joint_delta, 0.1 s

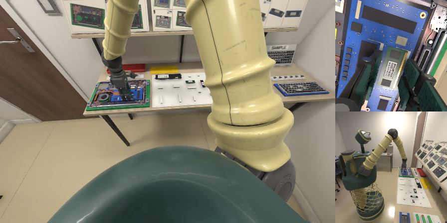R joints 141 0 22 109 -20 -37 -34, 676 -30 36, -3 1 -100, -92 38 3, 36. Torso joints 505. Base. Head -27 54. Camera 116 -34 540, 53 -27 -81, -45 -89 0

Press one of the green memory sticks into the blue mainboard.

R501500500500500499500508 B500500500
